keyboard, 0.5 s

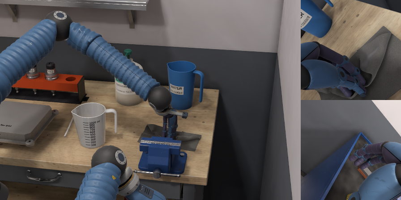R -9 927 1001, 0 100 0, 98 0 -18, 116, tips 15 -27 139, 23 111 142, 6 111 142, -11 111 137. L 65 1070 1675, -2 100 -6, -30 -6 -95, 0, tips 14 -31 144, 23 -44 143, 6 -44 143, -10 -41 138. Camera 1993, -1 47 88, 100 1 0

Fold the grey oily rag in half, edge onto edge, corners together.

L> a1 r1 s3 thumb 0 6 1 index 1 -6 1 middle 0 -4 1 ring 0 -5 0
